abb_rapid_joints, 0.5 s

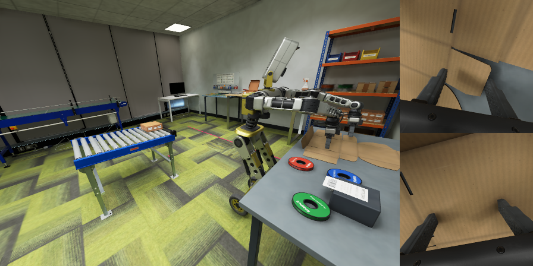R joints 90 -5 -108 72 92 -72 73, 447 84 815, 7 0 -100, -6 100 0, 99. L joints 85 52 -97 74 104 -68 22, 535 297 835, 9 -28 -96, -6 96 -28, 62. Torso joints 356. Base. Camera 516 -1115 1282, -70 62 -36, 68 73 -6
T_ROB_R: MoveAbsJ [90.3,-4.8,-108.1,71.6,92.2,-71.9,73.2], vmax, fine, tool0;
T_ROB_R: g_MoveTo 99.2;
T_ROB_L: MoveAbsJ [84.8,51.7,-96.7,73.7,103.9,-68.4,22.4], vmax, fine, tool0;
T_ROB_L: g_MoveTo 61.6;
Set_torso [356.5];
Set_base [0.0,0.0,0.0];

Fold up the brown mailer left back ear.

T_ROB_R: MoveAbsJ [90.4,-5.7,-109.4,70.8,92.9,-71.5,73.2], vmax, fine, tool0;
T_ROB_R: g_MoveTo 100.0;
T_ROB_L: MoveAbsJ [93.8,47.3,-102.4,81.8,95.6,-70.9,37.4], vmax, fine, tool0;
T_ROB_L: g_MoveTo 60.3;
Set_torso [354.1];
Set_base [0.1,-0.1,0.0];
